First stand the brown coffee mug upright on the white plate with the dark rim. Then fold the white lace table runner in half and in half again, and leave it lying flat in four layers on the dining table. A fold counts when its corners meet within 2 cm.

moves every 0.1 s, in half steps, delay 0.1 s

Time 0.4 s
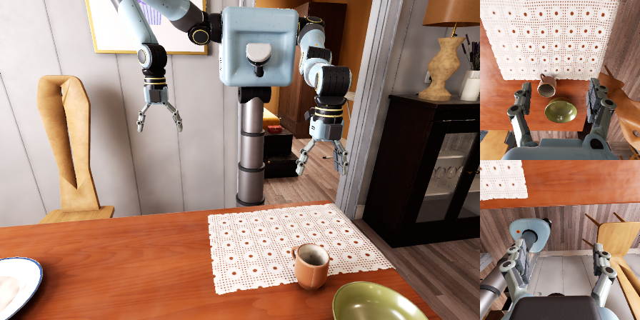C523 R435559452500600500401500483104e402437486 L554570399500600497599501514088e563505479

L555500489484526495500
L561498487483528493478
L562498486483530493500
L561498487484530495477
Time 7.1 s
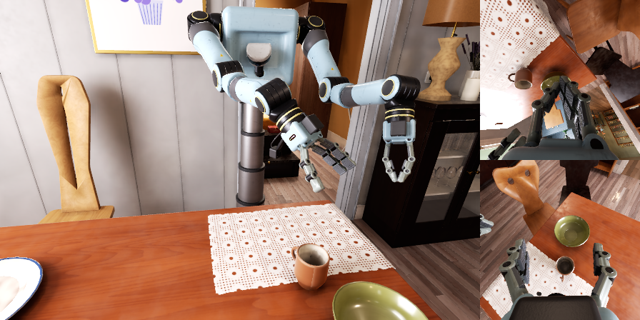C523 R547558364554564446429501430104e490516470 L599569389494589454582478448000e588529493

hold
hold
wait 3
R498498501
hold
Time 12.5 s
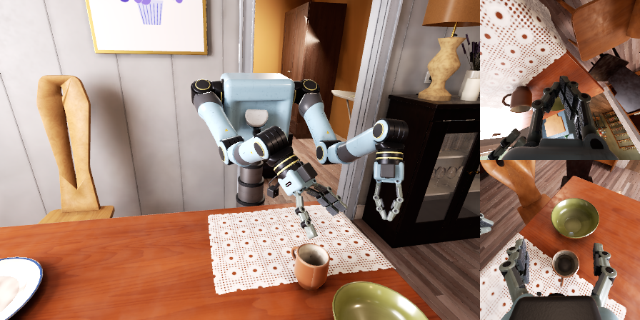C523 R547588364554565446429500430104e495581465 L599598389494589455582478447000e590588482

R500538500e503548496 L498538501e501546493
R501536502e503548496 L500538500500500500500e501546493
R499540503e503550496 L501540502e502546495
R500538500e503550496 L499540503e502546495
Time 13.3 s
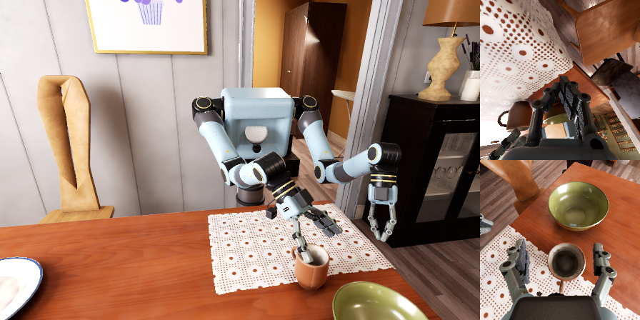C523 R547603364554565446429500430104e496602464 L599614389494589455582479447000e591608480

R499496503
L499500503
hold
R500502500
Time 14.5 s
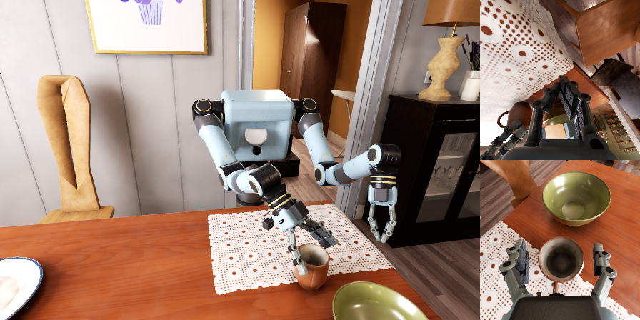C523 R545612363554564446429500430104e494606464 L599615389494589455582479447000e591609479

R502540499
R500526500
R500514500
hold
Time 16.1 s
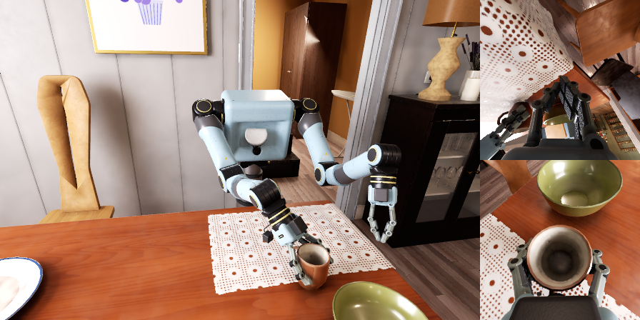C523 R545621362554564445428500430076e494609466 L599615389494589455582479447000e591610479

R463440510498506501500
R430458500500514500500
R405482491502520499500
R392496486500522500500
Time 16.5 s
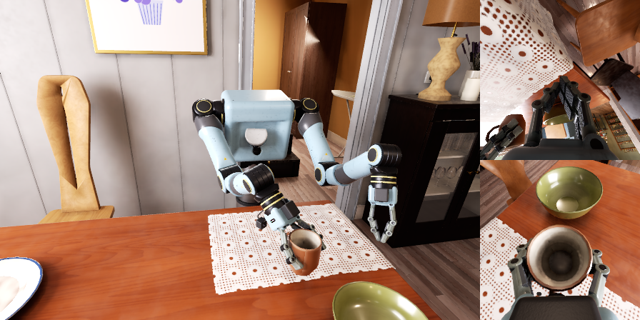C523 R537611364551564442425500434076e492611466 L599615389494589455582479447000e591609479

R387496486500522500500
R388498488501522502500
R387498486501522502500
R387500486500524500500
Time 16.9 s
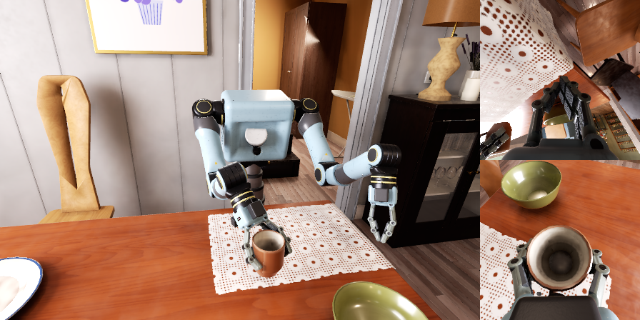C523 R514611362541564436416500446076e479616466 L599615389494589455582479447000e591609479

R385498487500524500500
R388498488500522500500
R388498488501522502500
R388498488499524503500
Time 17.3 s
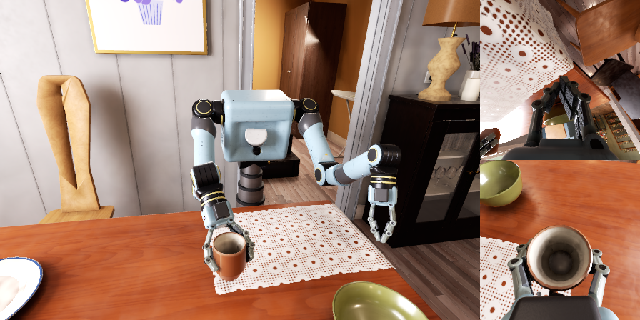C523 R491611359531564430408500460076e465618465 L599615389494589455582479447000e591609479

R389498490498524501500
R389500490500522500500
R389500490501522502500
R389498490501522502500
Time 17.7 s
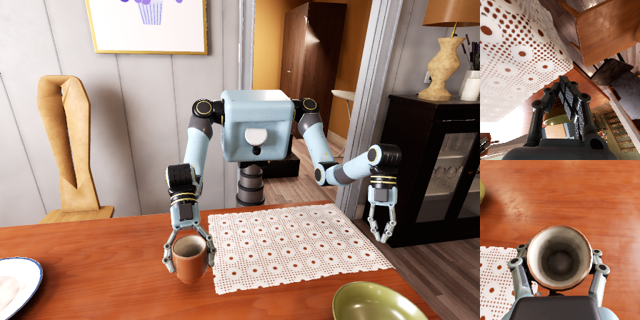C523 R471611358520564426403500474076e450618466 L599615389494589455582479447000e591610479

R388498493500524500500
R389498494500524500500
R389498494500524500500
R388498497501524502500
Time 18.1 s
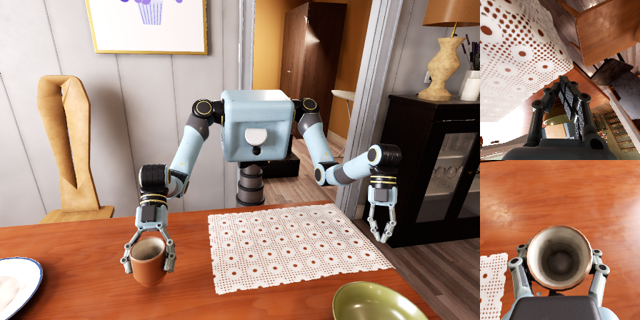C523 R447611356508564424401500490076e436616467 L599615389494589455582479447000e591610479

R388496497499526503500
R390498496499526503500
R391498498500524500500
R389496499500524500500
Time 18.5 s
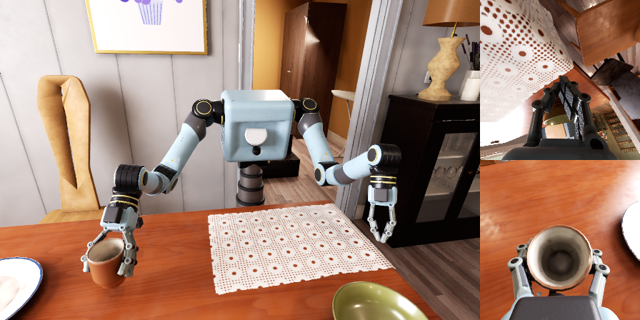C523 R421611355492564424400500510076e425612469 L599615389494589455582479447000e591610479

R389496499501526502500
R391498498501526502500
R391498498501524502500
R391496498498524501500
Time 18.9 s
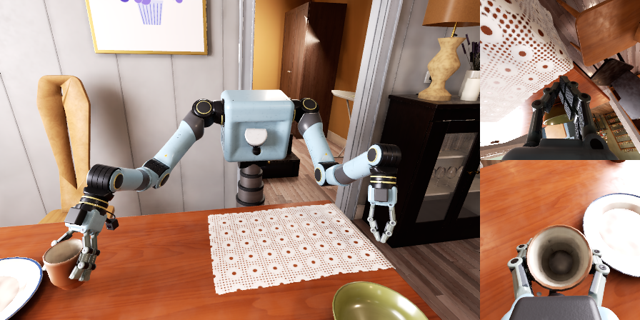C523 R400611354481565426403500525076e418606469 L599615389494589455582479447000e591610479

R391496498498524501500
R391498498501524502500
R396498495501524502500
R409506493501518502500
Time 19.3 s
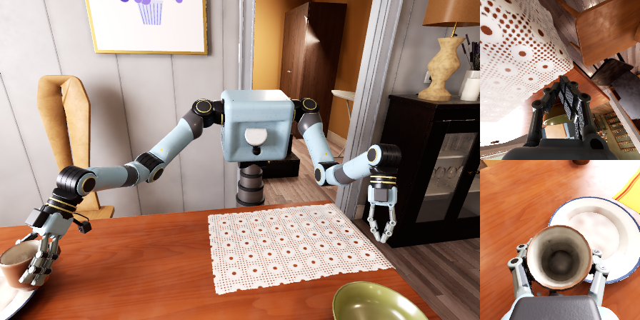C523 R374611354467565431410500543076e414598466 L599615389494589455582479447000e591610479

R426514491
R449514493
R470508495
R490502498
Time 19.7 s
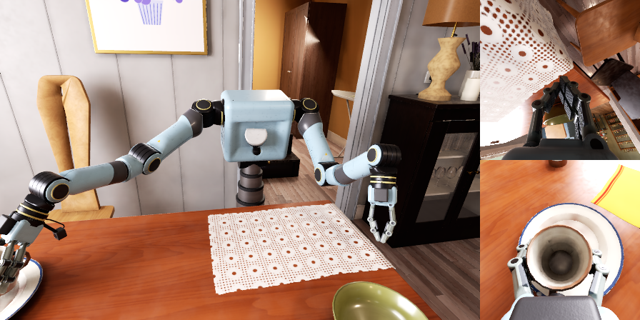C523 R356614352461565434414500551076e414587460 L599615389494589455582478447000e591610479

hold
hold
hold
hold
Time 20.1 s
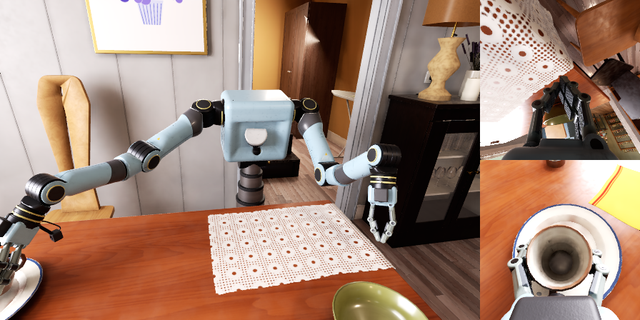C523 R355615352461565434414500551076e415585460 L599615389494589455582479447000e591610479

hold
R503496501
hold
hold
hold
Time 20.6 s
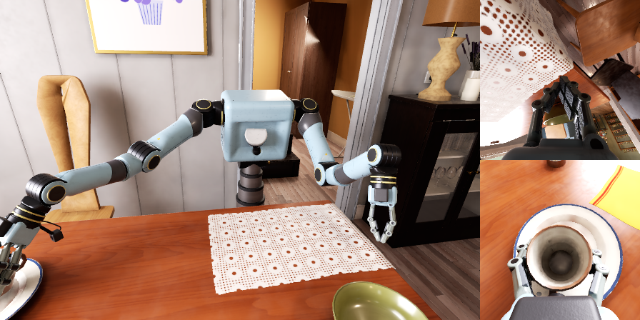C523 R355615352461565434414500551076e415585460 L599615389494589455582479447000e591609479

R498506501
R496514500
R491520500
R491520500
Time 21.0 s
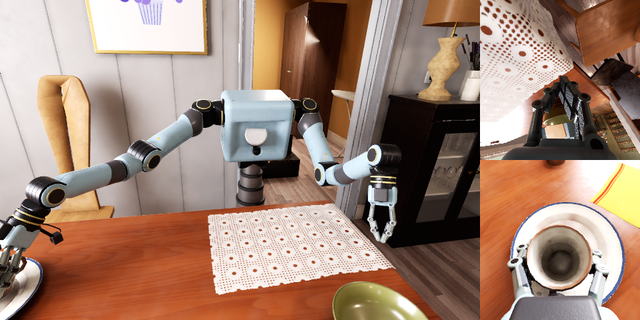C523 R354617351461565434414500551076e415584459 L599615389494589455582479447000e591609479

R494516501
R496516502
hold
hold
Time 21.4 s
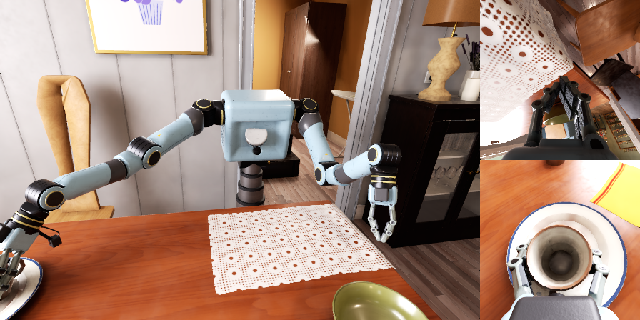C523 R353619351461564433414500551076e416581458 L599615389494589455582479447000e591609479

hold
R499510503503500501514
R499504503503502501520
R498498501
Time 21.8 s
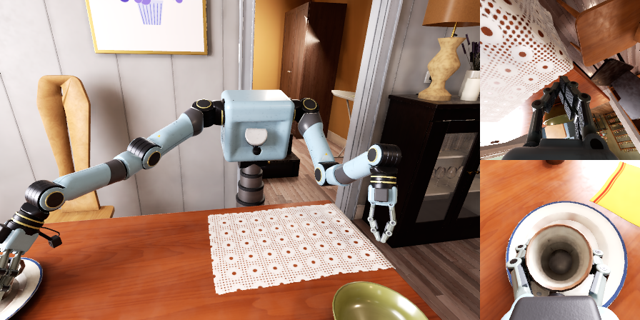C523 R353620351461564434414500551086e416581458 L599615389494589455582479447000e591610479

R501492502500500500500
hold
R499498503
R503488510 L500500500499504498500
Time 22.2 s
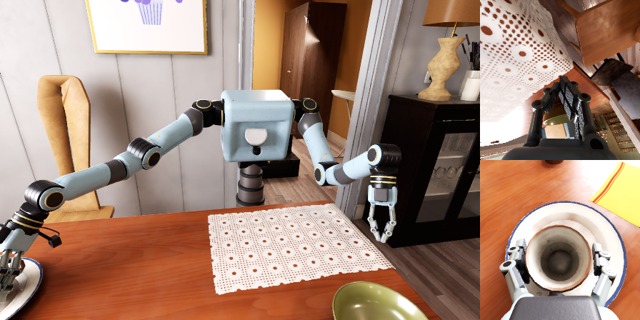C523 R353619351461564434414500551103e416581458 L599615389494589455582479447000e591609479

R507474519 L500500500500510496500
R513452534 L500500500500520491500
R523436549 L499498498497526486500
R536436560500502500500 L501500497496530484500
